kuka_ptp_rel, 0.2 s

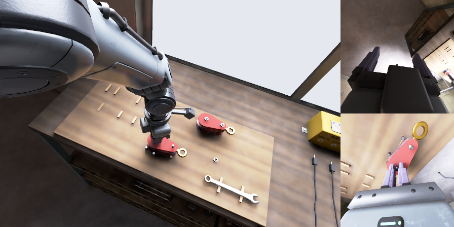R joints 9 124 -61 109 -34 18 -9, 204 -649 79, 1 1 -100, -96 -28 -1, 12. L joints 129 -3 -115 66 -84 46 153, 527 -7 349, 0 0 -100, 0 -100 0, 94. Torso joints 547. Camera -86 -631 632, 57 -10 -82, -5 -99 9

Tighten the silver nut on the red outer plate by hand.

R: PTP_REL {A1 0.01, A2 -0.01, A3 0.01, A4 0.00, A5 -0.03, A6 -0.01, A7 0.41}
R: GRIP(27.4)
